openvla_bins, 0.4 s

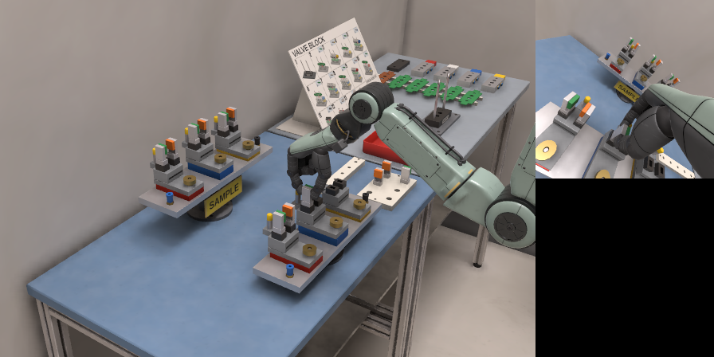R 88 25 1438, -1 87 50, -82 -29 50, 6, tips 20 38 149, 21 73 150, 9 54 75, -13 51 68. Base. Camera 1763, 0 -87 -50

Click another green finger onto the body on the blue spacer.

128 126 127 128 128 128 18 127 118 130 127 137 130 128 128 128 128 128 128 128 128 128
